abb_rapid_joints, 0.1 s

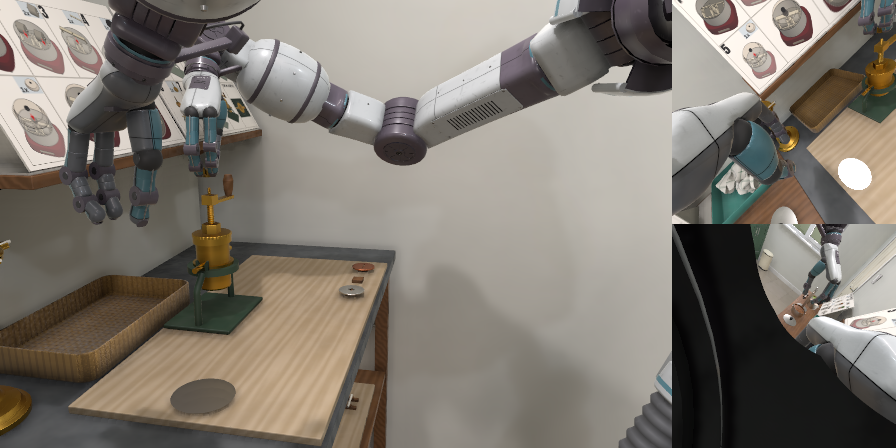R joints 72 42 -29 83 91 -101 -60, 730 -303 304, 0 0 -100, 0 100 0, 14, tips 21 39 153, 30 72 154, 6 75 155. L joints 121 42 -107 107 68 -50 48, 738 65 304, 0 0 -100, -89 46 0, 30, tips 21 -32 153, 30 -83 155, 5 -83 154. Torso joints 511. Base. Camera 476 667 433, 2 -97 -24, -100 -2 0
T_ROB_R: MoveAbsJ [71.9,41.9,-29.4,83.2,91.4,-101.1,-59.7], vmax, fine, tool0;
T_ROB_R: g_MoveTo 14.4;
T_ROB_R: Set_thumb [21.5,38.8,153.0];
T_ROB_R: Set_index [30.2,72.4,154.3];
T_ROB_R: Set_middle [5.8,74.9,154.8];
T_ROB_L: MoveAbsJ [120.6,42.3,-107.4,107.4,68.4,-50.3,48.3], vmax, fine, tool0;
T_ROB_L: g_MoveTo 30.4;
T_ROB_L: Set_thumb [21.2,-32.3,153.3];
T_ROB_L: Set_index [29.8,-83.1,154.7];
T_ROB_L: Set_middle [5.3,-83.2,154.3];
Set_torso [511.4];
Set_base [0.0,0.0,0.0];

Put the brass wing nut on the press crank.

T_ROB_R: MoveAbsJ [71.1,42.0,-29.6,82.9,90.9,-100.4,-60.7], vmax, fine, tool0;
T_ROB_R: g_MoveTo 0.0;
T_ROB_R: Set_thumb [21.3,48.3,150.7];
T_ROB_R: Set_index [29.3,68.1,153.0];
T_ROB_R: Set_middle [5.8,70.1,153.1];
T_ROB_L: MoveAbsJ [120.5,42.3,-107.4,107.4,68.4,-50.2,48.2], vmax, fine, tool0;
T_ROB_L: g_MoveTo 30.2;
T_ROB_L: Set_thumb [21.3,-32.2,153.3];
T_ROB_L: Set_index [29.8,-82.8,154.9];
T_ROB_L: Set_middle [5.4,-82.7,154.2];
Set_base [0.0,0.1,0.0];
